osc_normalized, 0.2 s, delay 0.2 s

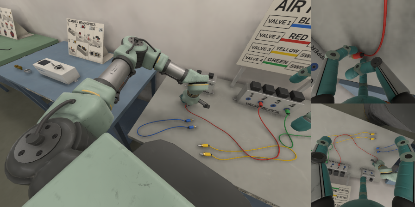R 363 -121 385, 0 0 -100, 0 100 0, 142, tips 0 -82 147, 71 41 147, -71 41 147. L 558 158 14, 31 14 -94, -86 -38 -34, 34, tips 0 -29 102, 20 -12 147, -20 -11 146. Base. Head 36 49. Camera 89 46 536, 52 39 -76, 59 -80 0

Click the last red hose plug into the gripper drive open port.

[0.000, 0.000, 0.000, 0.000, 0.000, 0.000, -1.00, 0.000, 0.000, 0.000, 0.000, 0.000, 0.000, 0.000, 0.000, 0.000, 0.000, 0.000, 0.000, 0.000, 0.000, 0.000, 0.87, 0.000, 0.000, 0.000, -0.074, 0.040, -0.050, 0.074, 0.044, -0.050, 0.000, 0.000, 0.000, 0.000, 0.000]
